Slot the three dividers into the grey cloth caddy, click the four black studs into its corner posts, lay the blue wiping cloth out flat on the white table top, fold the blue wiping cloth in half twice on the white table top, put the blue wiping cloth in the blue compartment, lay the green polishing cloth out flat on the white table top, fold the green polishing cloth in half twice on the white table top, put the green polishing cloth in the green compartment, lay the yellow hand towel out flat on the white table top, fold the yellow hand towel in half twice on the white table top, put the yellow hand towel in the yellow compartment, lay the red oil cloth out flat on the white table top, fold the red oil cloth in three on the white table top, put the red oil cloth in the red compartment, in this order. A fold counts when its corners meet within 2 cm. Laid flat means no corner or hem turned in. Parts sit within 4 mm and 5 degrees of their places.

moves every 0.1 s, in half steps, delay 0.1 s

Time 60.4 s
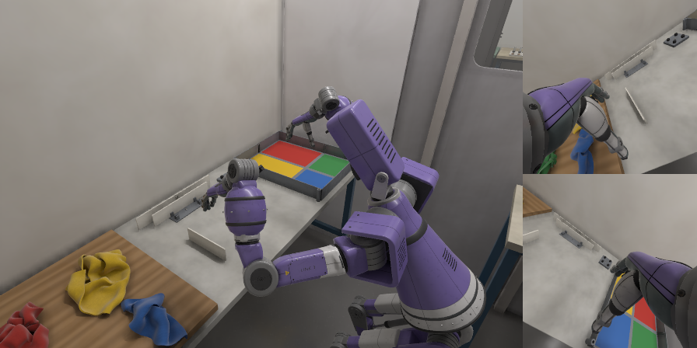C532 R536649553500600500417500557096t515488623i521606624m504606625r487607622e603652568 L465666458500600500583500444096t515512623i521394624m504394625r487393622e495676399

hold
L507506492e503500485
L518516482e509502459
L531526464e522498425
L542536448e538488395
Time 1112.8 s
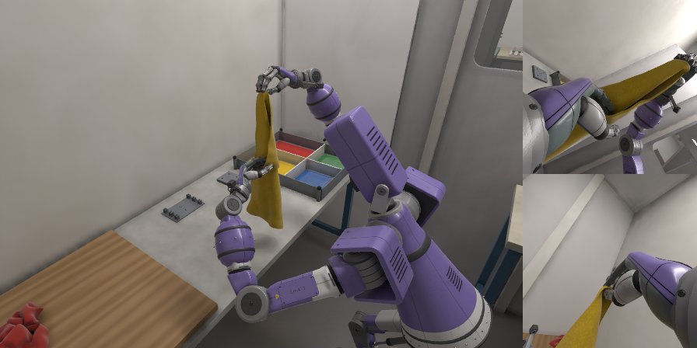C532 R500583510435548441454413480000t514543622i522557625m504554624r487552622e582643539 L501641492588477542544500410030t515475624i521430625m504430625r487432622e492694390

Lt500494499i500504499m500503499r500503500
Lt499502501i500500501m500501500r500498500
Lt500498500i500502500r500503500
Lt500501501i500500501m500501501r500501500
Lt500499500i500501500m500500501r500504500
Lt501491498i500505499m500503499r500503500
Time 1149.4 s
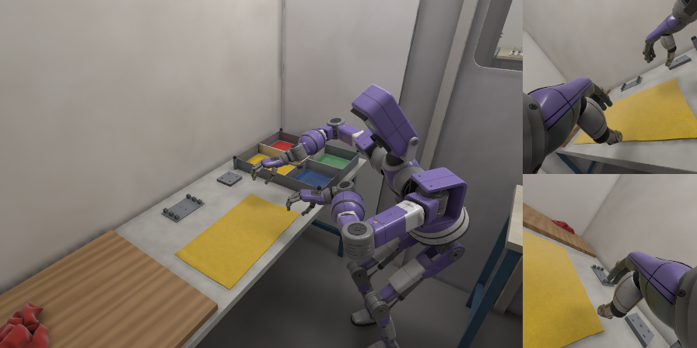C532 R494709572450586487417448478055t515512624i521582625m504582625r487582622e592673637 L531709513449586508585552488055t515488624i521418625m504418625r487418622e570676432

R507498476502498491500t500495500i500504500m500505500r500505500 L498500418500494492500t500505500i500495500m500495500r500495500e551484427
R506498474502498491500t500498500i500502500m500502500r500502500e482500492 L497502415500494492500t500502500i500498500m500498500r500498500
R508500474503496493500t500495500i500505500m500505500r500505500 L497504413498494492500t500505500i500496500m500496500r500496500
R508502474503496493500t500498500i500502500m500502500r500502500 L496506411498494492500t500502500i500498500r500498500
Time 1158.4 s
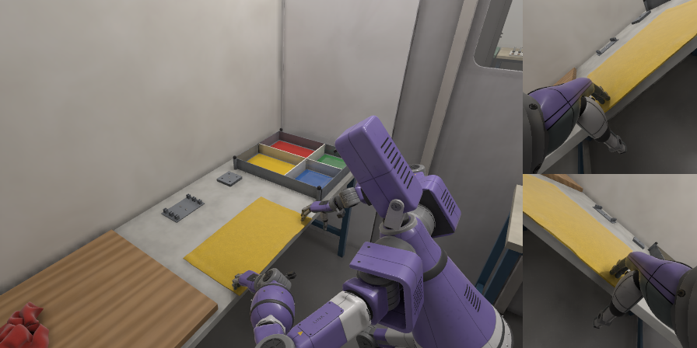C532 R554739527486599508413484546091t515494624i521600625m504601625r487600622e654684533 L486739434488599511569516430091t515505625i521400625m504399626r487401622e506676339

R524502487 L515502486
R513502493m500498500 L508502492
Li500501500m500502500
Rm500498500
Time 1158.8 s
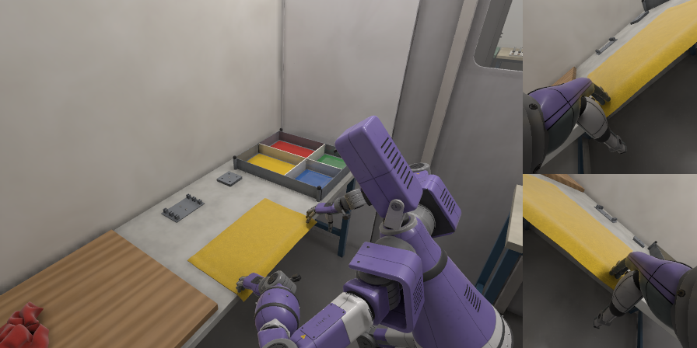C532 R558739524486599507413484546090t515494624i521599626m504599625r487600622e658682532 L489739432489599511569516430088t515505625i521402626m504402625r487401622e508675336

R500502500i500501499 L500502500i500499499
hold
R500498500 L500498502m499500501
R498490500 L501488504i500499500m499499501
R497486503500500502500t500501500 L499484504502500502500
R495488505507500511500i500499500m500501500 L497488503510500508500m500499500
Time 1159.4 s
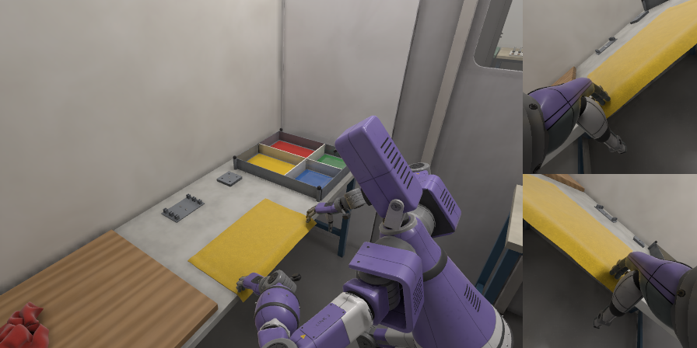C532 R558738524486599507413485547090t515494624i521599625m504598625r487600622e658681532 L489738432489599511569515430088t515505625i521401625m504402626r487401622e507675336

R495496505513502522500m500501500r500499500 L494496501518500516500t500499500i500501500
R497506505514502528500 L494506501521500522500
R497512507515500529500t500501500i500499500m500499500 L492514500524500523500i500501500m501499499r501503500
R498514509517498529500 L491516498524500523500t500495501i500503501m500501500r501501500
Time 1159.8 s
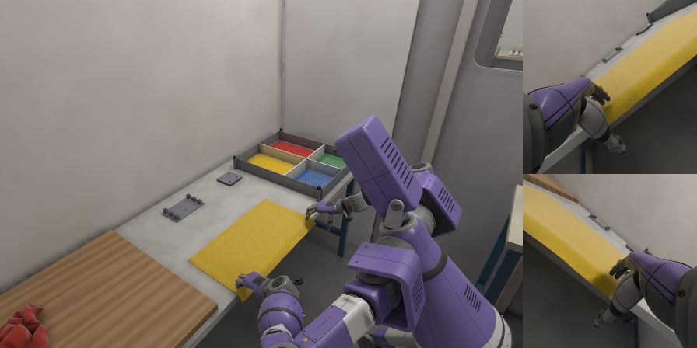C532 R557737526473595515417469546088t515495624i521598625m504598625r487599622e660681531 L488737433478595521567531432088t515505625i521402625m504401626r487401622e510676334

R499516506517500529500t500502501i500498501m500500499r500499500 L491516496524500523500t500501500i500501500m500499500
R499514506515500529500t500501500i500499500m500499500 L491514498524500523500t500496500i500503500m500501500
R499514506517500529500m500499500r500497500 L494514499524500523500t500502500i500499500
R497514507517500529500t500506500i500496500m500498500 L494514501524500523500t500499500i500501500r500502500e493522514
